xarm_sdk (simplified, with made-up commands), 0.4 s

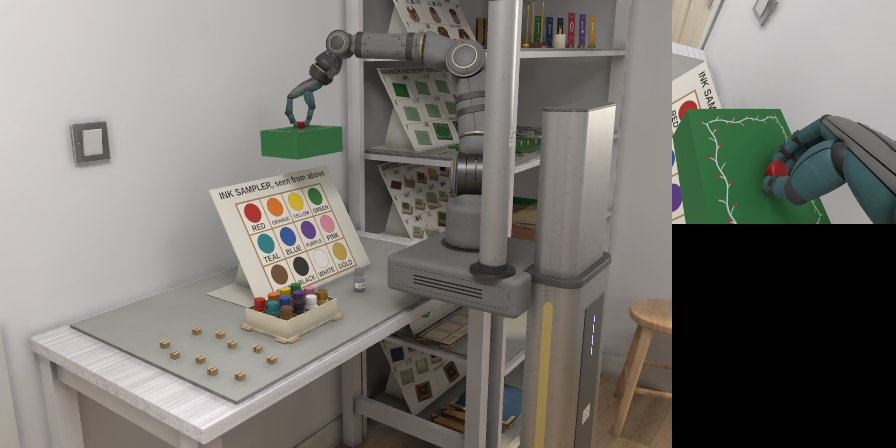R 516 70 406, 0 0 -100, 87 48 0, 14, tips 13 25 104, 17 52 105, 3 52 105. Base. Camera -578 1282 559, 61 -75 -25, -78 -63 -2
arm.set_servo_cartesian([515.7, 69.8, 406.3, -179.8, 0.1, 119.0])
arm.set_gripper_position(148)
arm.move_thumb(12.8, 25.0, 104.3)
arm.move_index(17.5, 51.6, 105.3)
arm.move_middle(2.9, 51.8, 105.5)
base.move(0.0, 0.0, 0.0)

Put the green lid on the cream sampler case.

arm.set_servo_cartesian([494.9, 188.2, 404.8, -179.9, -0.1, 119.1])
arm.set_gripper_position(0)
arm.move_thumb(14.7, 44.2, 97.4)
arm.move_index(16.9, 39.2, 100.9)
arm.move_middle(3.6, 44.2, 102.4)
base.move(0.0, -0.1, 0.0)
